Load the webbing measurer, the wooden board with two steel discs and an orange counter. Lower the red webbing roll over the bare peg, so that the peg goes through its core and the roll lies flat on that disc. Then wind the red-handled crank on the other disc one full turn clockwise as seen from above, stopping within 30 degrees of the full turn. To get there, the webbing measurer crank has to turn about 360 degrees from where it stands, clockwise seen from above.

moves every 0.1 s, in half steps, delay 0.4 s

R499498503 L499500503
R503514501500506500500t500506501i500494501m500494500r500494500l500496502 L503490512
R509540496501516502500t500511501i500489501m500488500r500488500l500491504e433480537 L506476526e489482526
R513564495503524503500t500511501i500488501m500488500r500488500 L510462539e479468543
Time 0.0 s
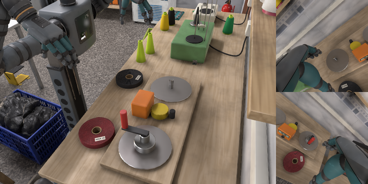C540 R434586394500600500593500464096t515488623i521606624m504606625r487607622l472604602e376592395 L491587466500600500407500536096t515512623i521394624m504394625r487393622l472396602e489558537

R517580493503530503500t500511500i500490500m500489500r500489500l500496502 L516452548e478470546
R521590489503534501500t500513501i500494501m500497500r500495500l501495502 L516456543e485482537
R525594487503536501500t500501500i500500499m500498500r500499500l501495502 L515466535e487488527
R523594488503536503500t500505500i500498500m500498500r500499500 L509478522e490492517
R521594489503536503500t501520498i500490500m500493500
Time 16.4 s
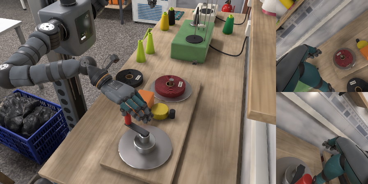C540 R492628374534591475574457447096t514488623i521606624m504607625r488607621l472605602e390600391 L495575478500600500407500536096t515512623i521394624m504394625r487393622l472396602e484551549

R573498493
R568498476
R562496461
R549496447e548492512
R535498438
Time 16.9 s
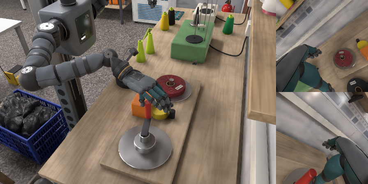C540 R510628383534591475574458447096t515487623i521606624m504607625r488607621l472605602e410602391 L495575478500600500407500536096t515512623i521394624m504394625r487393622l472396602e484551549

R518496428t500501500
R502498426t499502500
R484496426
R469496431
R453496439t499502500
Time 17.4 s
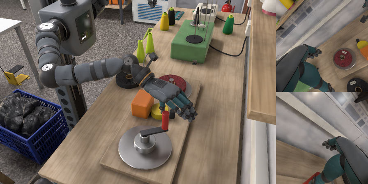C540 R526628372534591476574458447096t516487623i521606624m504607625r488607621l472605602e424602394 L495575478500600500407500536096t515512623i521394624m504394625r487393622l472396602e484551549

R441498451
R430498468t499502501
R424498484t499502501
R423500502t499502500
R425500518
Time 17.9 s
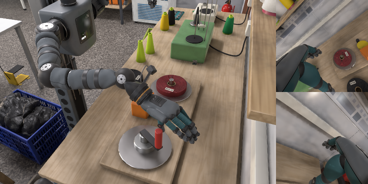C540 R521628352534591475574458447096t516489623i521606624m504607625r488607621l472605602e421601393 L495575478500600500407500536096t515512623i521394624m504394625r487393622l472396602e484551549

R430500536
R439498547t499500500
R454500556
R467500561t500500501
R481500558t501500500
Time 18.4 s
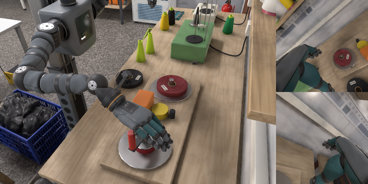C540 R501628348535590475573457447096t515493623i521606624m504607625r488607621l472605602e402601390 L495575478500600500407500536096t515512623i521394624m504394625r487393622l472396602e484551549

R490500550t501499500
R498500536t501497499
R500498526
Rt500496499
Rt500496499
